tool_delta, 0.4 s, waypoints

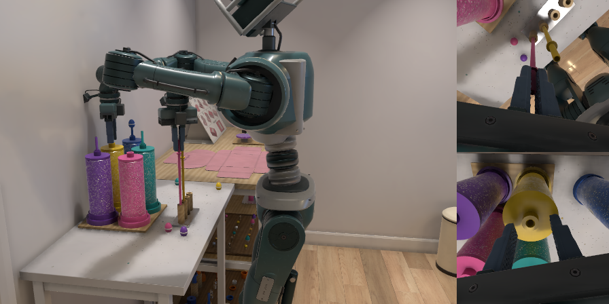R -390 327 1440, -1 100 -1, -7 1 100, 42. L -153 328 1316, 0 100 -1, 94 0 35, 7. Base. Camera 587, 0 25 97, 100 0 0

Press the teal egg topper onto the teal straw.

R450541496500500506501 L501496400500500491493 B500500500
